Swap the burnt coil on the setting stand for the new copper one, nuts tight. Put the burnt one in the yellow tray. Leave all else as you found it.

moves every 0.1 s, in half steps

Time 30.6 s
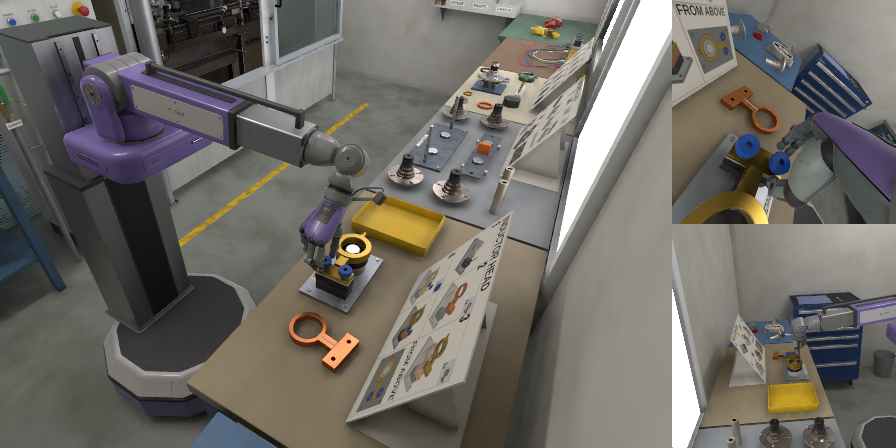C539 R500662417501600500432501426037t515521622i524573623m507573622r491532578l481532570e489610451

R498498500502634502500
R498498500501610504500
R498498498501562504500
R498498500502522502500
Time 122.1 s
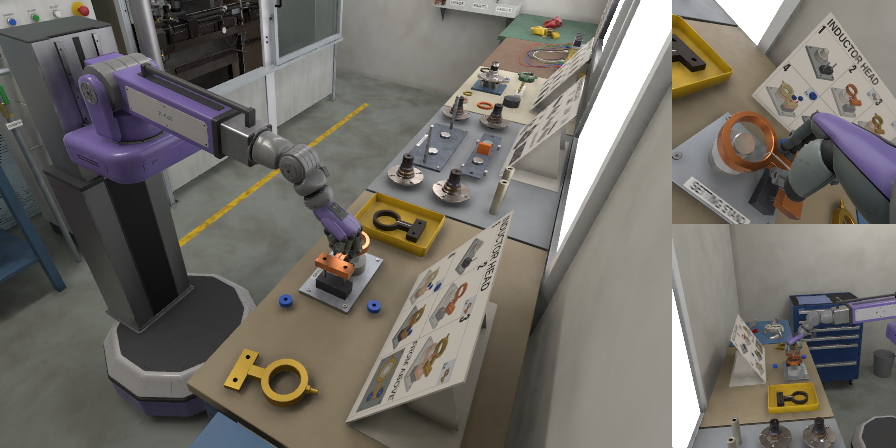C539 R510661421497600493590500456015t516532621i523563623m507562623r492528565l483531556e463608447

R498506500
R498508500
R498508500
R498506500t505544472m497473484
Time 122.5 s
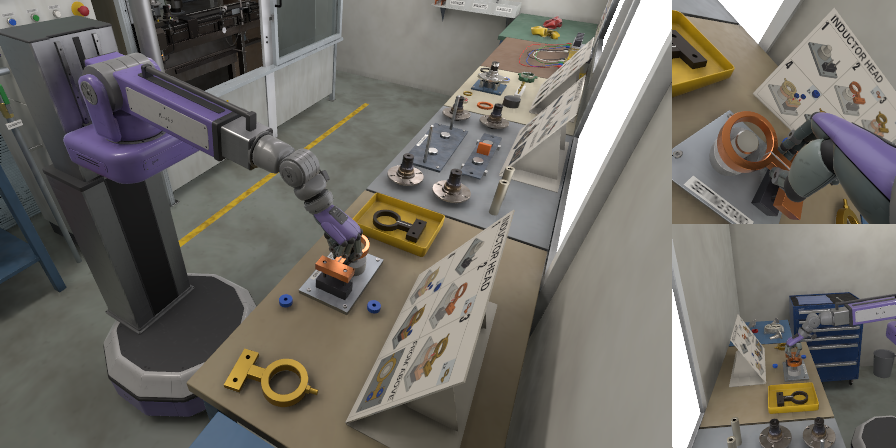C539 R510664421497600493590500456015t516532621i523563623m507562623r492528565l483531556e463610447

R498506502
R496506501
R496506499
R498506500
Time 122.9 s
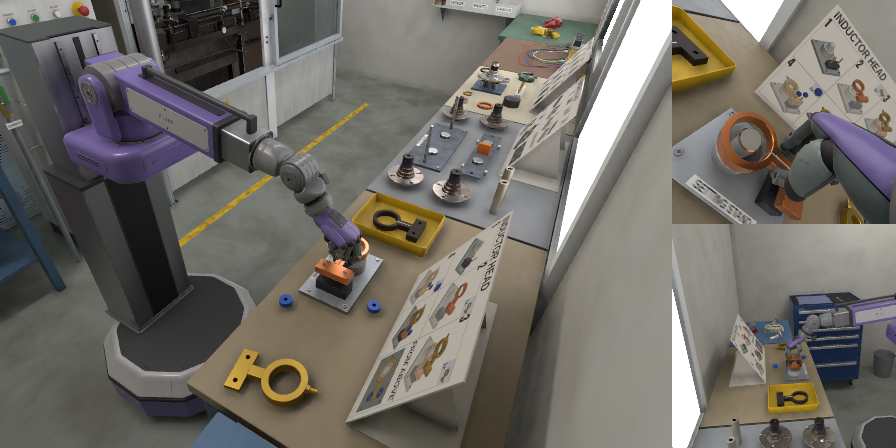C539 R510666421497600493590500456015t515532621i523563623m507562623r492528565l483531556e463612447

R498508500
R498508500
R498506500
R498506500
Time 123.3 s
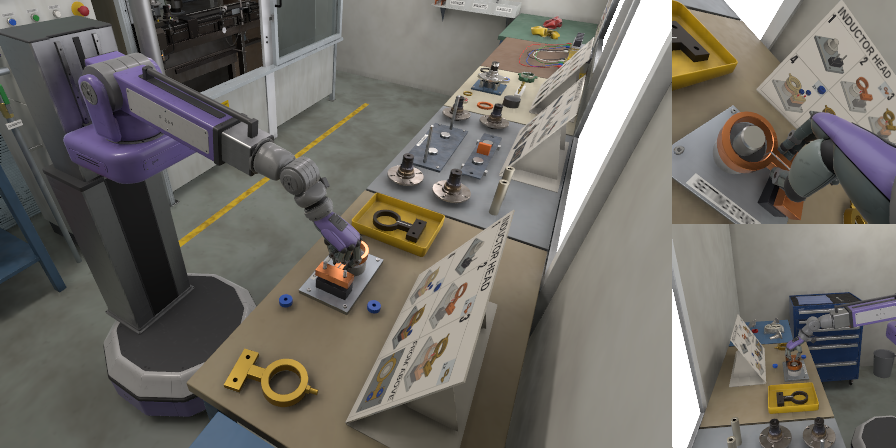C539 R510669421497600493590500456015t515532621i523563623m507562623r492528565l483531556e464614447

R498506502498500500500
R498506502496500501500
R498506502495500503500
R498504502
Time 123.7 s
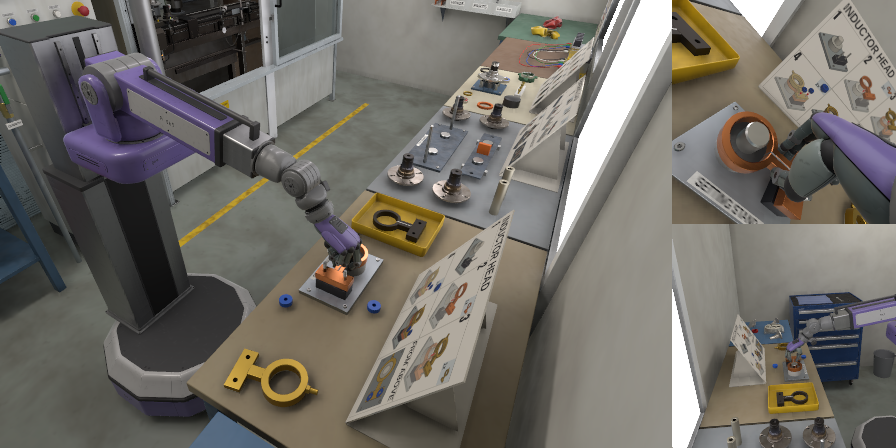C539 R510671422495599491590500456015t515532621i523563623m507562623r492528565l483531556e464616448

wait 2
R498500500t503535482i498480493m498479489
Rt500513495i500493498m499492497r500500499
Rt500499500i500501500m500501500r500500499
R498498500r499500500
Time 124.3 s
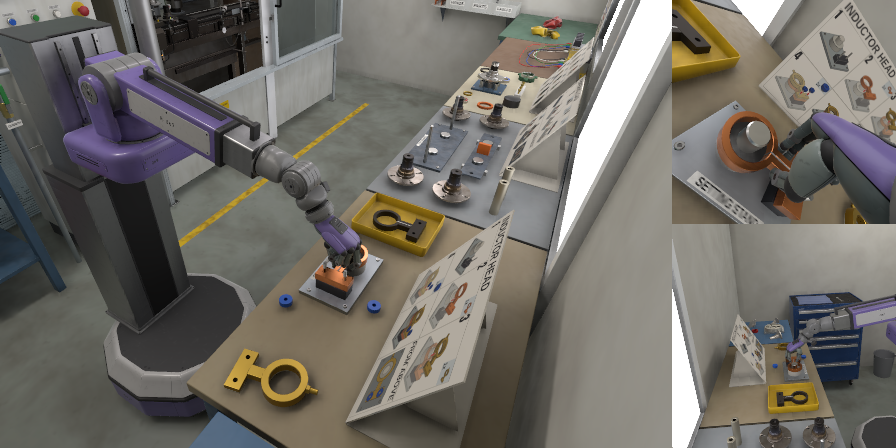C539 R510671422495599490590500456018t515530622i523564623m507563623r492528565l483531556e464617448

Ri499501500m500501500r499500500
R498496500t500500499r500500499
Rt500498500i500503500m500503500r500500499
R498490502t500494500i500507500m500507500r500500503l500499504
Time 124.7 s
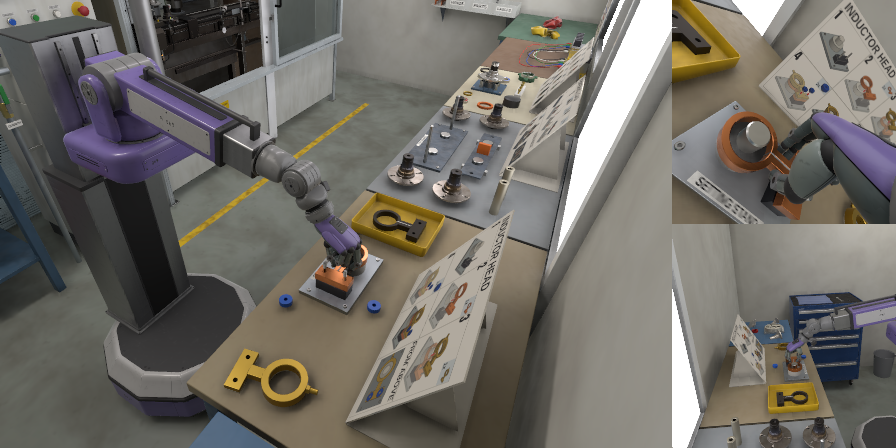C539 R510671422495599490590500456023t515528622i523567623m507566623r492528565l483531557e464616448

R498468502498500500500t500492500i501510500m500509499r500501506l499500505
R496442497498500498500t500491500i501511500m500510499l500500509
R488426478496504489500t500491500i501511500m500510500l500501505
R476426451494508477500t500490500i500510500m499510500r500501503l500500506
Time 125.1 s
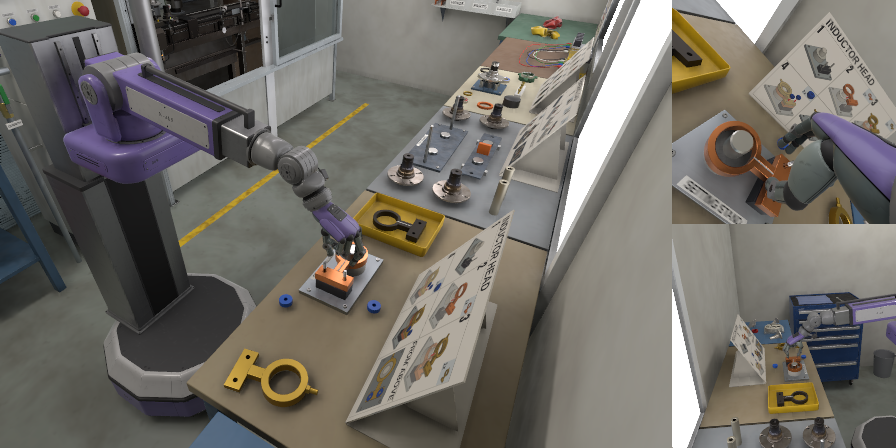C539 R509660419500599488589495454047t515517622i524580623m507579623r492529572l482531564e463610448

R461446416490514464500t500490500i500510500m499510500r500501503l500500505
R450470390487520455500t500489500i500510499m500510500r500501503
R444488375488522462500t500489500i500510498m500511500r500501503l500501502
R443496371492524474500t500489500i500510498m500511500r499501503l500501502
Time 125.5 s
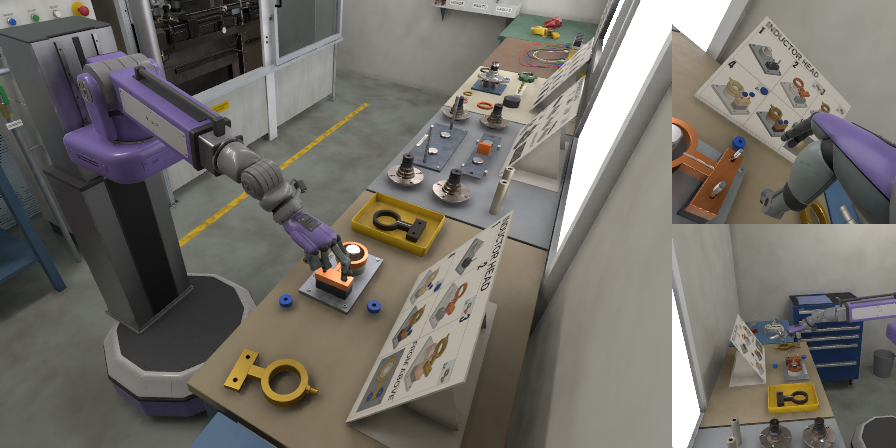C539 R501654398523595481578470445074t515503622i524593622m506592623r492531577l482531568e448610438

R445504367498524489500t500489500i500510497m500511500
R447514369502524500500t500489500i500508498m500511500l500501502
R449528370511524510500t500492500
R452542378519522517500
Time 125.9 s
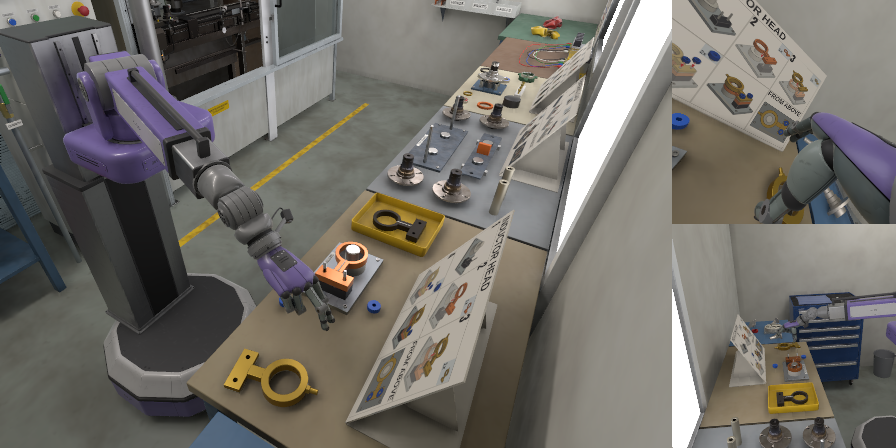C539 R491658373519597482569474432093t515491622i524603619m506605623r491531579l482532570e444613420

R454552387527520523500t500498500
R460554402528516525500i500501500
R468544426523512522500
R478530450515508517500
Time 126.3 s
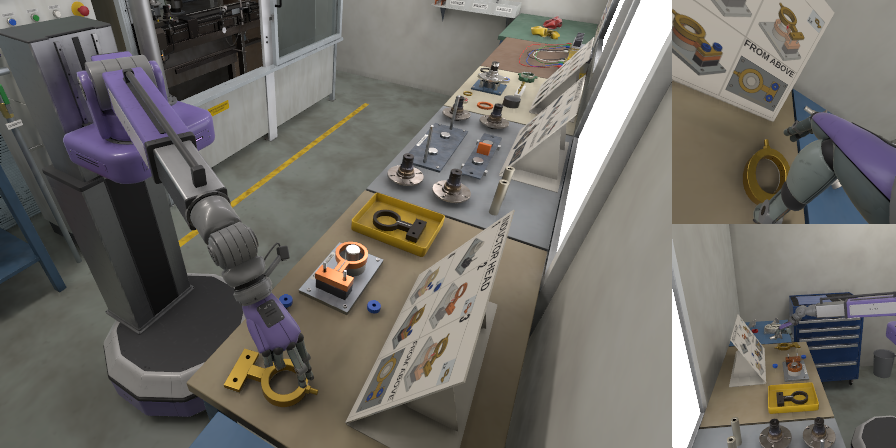C539 R483668356503600498564497423093t515490622i524603619m506605623r491531579l482532570e446615398

R488516476507506509500
hold
hold
hold
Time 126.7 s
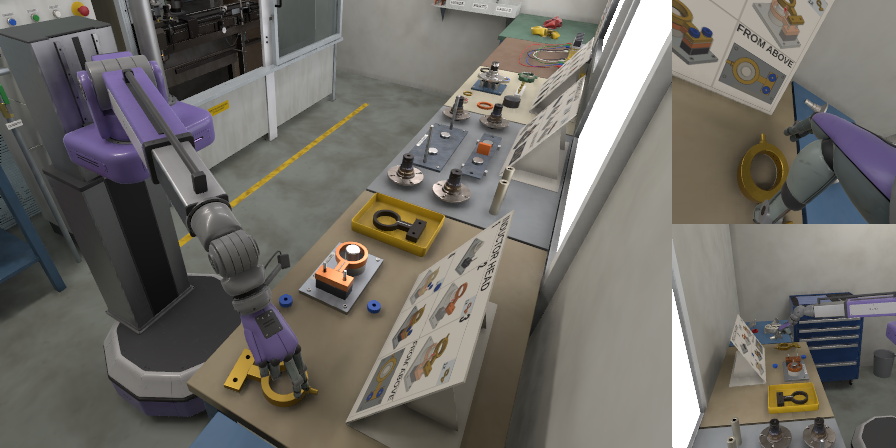C539 R482669354500600500563500422093t515490622i524604619m506605623r491531579l482532570e448616394

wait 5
R500498500
hold
hold
R500498502
hold
hold
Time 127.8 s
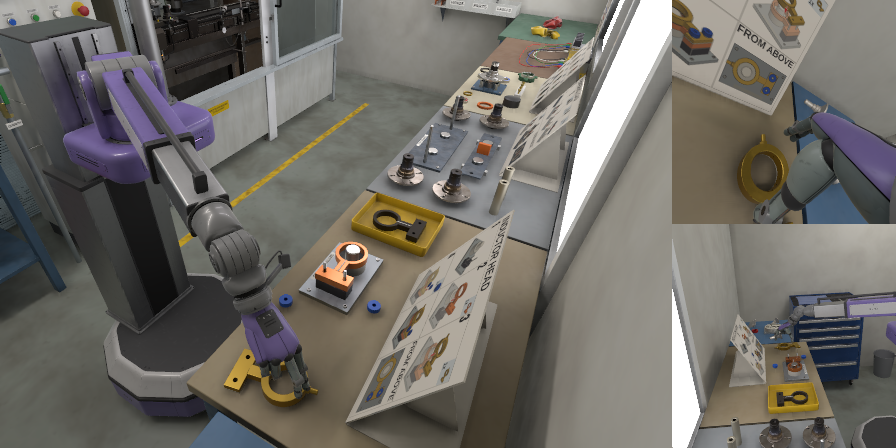C539 R483669354500600500563500422093t515490622i524604619m506605623r491531579l482532570e448616394

R498516500502498500500
R498534500502496500500
R498544500500496500500
R498542500500496500500
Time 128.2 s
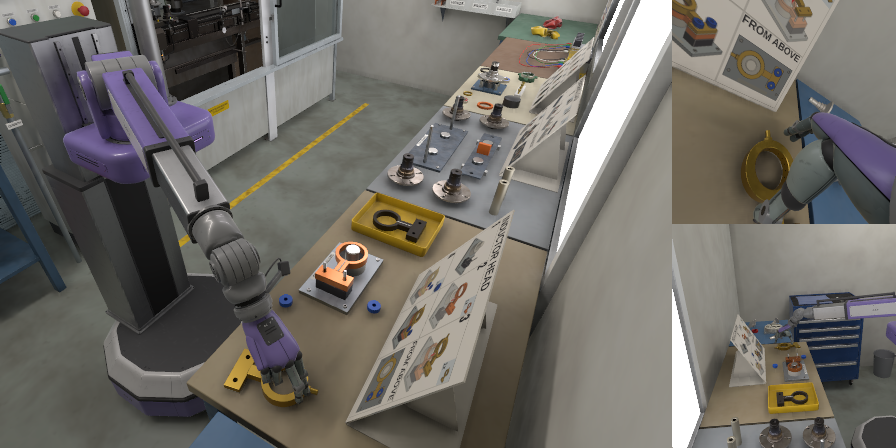C539 R483675354500600500564500423093t515490622i524604619m506605623r491531579l482532570e448620393

R498538500
R498528500
R498516502
R500506502
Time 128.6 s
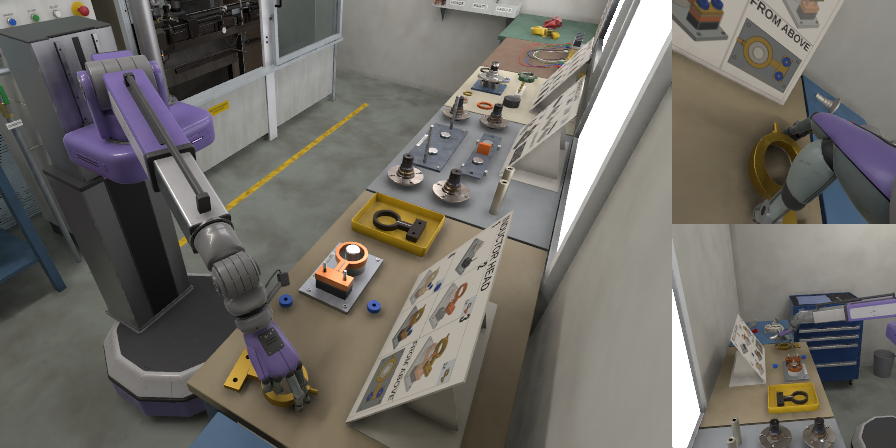C539 R483681354500600500565501424093t515490622i524604619m506605623r491531579l482532570e448625392

hold
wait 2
Rt500504500i500497501m500497500
Rt500505500i500496501m500495500
Rt500505500i500496501m500495500
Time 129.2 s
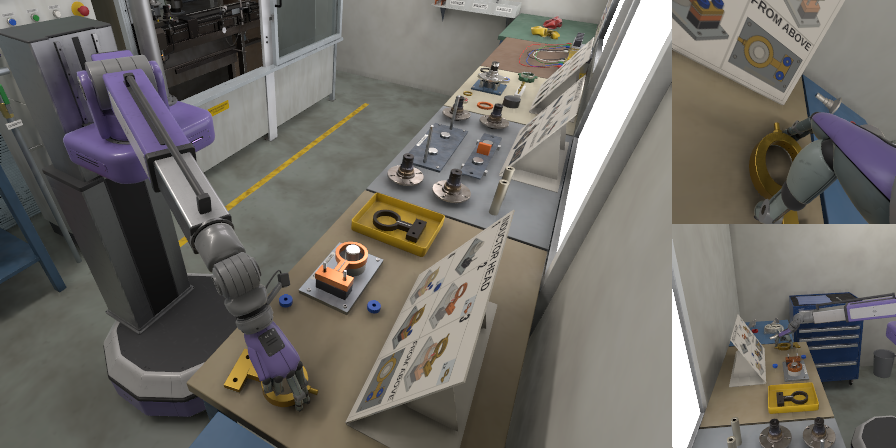C539 R483681354500600500565500424093t515493622i524601620m506602623r491531579l482532570e448626392

Rt500505500m500495500
Rt500505500m500495500
Rt500505500i500504499m500495500
Rt500502500m500499500
Rt500520500i499493502m500490500r500499497l501500499
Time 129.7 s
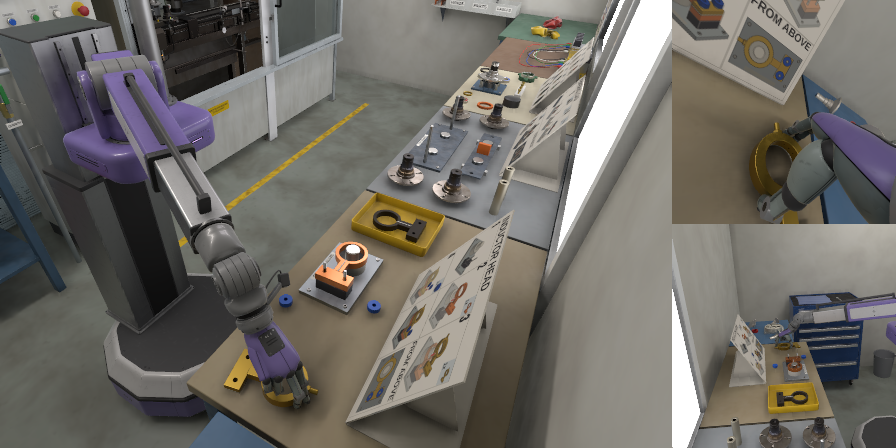C539 R483681354500600500565500424086t515499622i524603619m506597623r491531579l482532570e448626392

Rt502541495i499481504m500478499r501499496l501499496
Rt504555487i499474504m499469497r501499496l502499496
R498498500m499469496r500499496l502500496
Rt504556485i498474503m500467495r500499496l502500496
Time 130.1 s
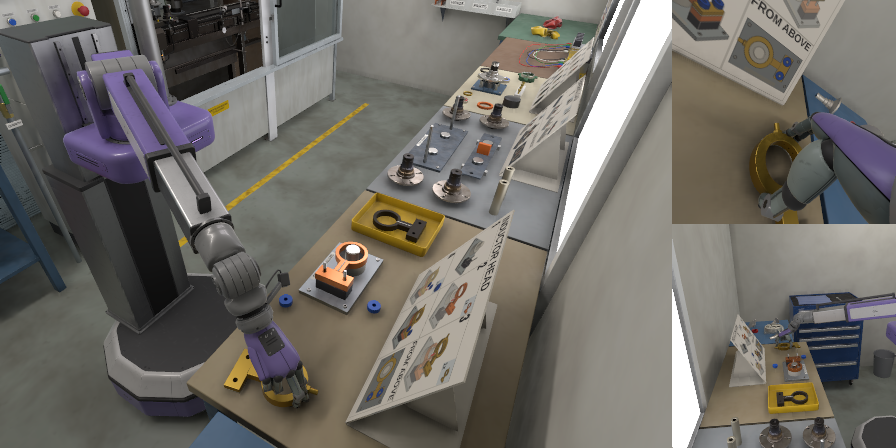C539 R483681354500600500565500424080t515501623i524598621m506596623r492530575l483531566e448626392

Rt504556484r500499496l501499496
Ri498475503r500499496l501499496
R498486500r500499496l500499496
R498464500r500499496
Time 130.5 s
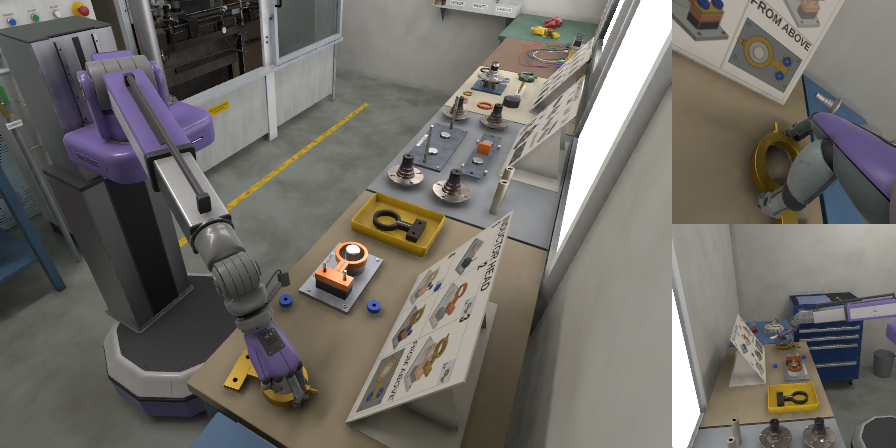C539 R483680354499600501565501424080t515501623i524597621m506596623r492529570l484530560e448625392

R499438504r500499496l500500498
R502422512496496497500r500500496
R510412526495490495500
R517412545491480492500r500500497l500501499
